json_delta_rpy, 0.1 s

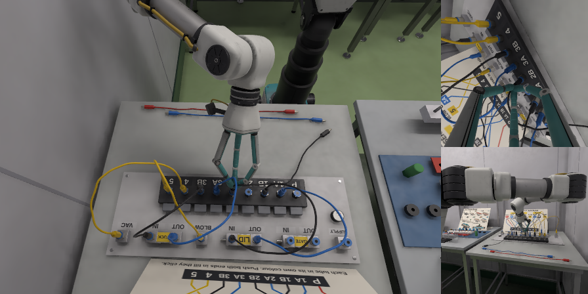R 591 -350 90, 60 -11 -79, -30 89 -35, 0, tips 0 -6 200, -1 1 199, -5 1 200. Base. Camera 762 -381 654, -43 0 -90, 3 100 -1

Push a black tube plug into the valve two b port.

{"arm": {"position": {"x": 0.4, "y": -0.3, "z": 1.6}, "grip": 0.20}}
